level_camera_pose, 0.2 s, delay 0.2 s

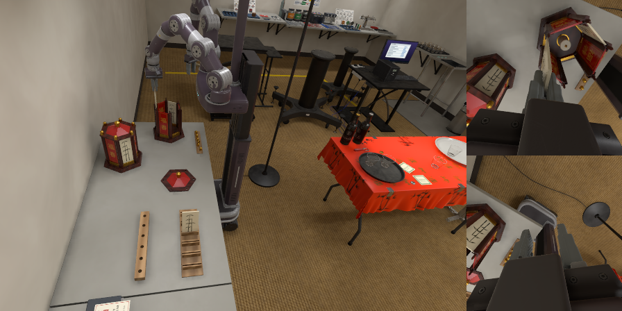R -208 771 1835, 0 100 0, 57 0 82, 40. L -384 760 1491, 0 100 0, 95 0 32, 8. Base. Camera 1105, 8 63 77, 99 -13 0
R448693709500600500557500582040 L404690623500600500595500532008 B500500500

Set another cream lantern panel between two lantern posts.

L404695623500600500595500532000
